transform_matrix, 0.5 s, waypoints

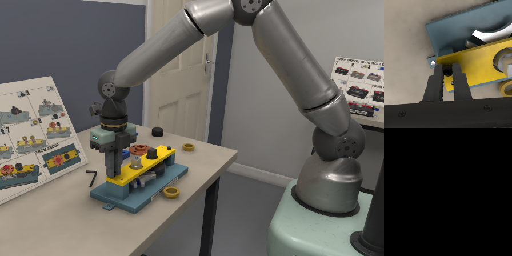R 547 193 949, 0 0 -100, -22 -97 0, 12. Camera 52 833 1360, 38 -86 -33, -90 -43 8
matrix: 0.974 -0.224 0.000 0.547 -0.224 -0.974 0.003 0.193 0.000 -0.003 -1.000 0.949; gripper: 0.012

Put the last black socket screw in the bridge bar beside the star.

matrix: 0.682 -0.732 -0.004 0.546 -0.731 -0.682 0.007 0.193 -0.008 -0.002 -1.000 0.949; gripper: 0.010
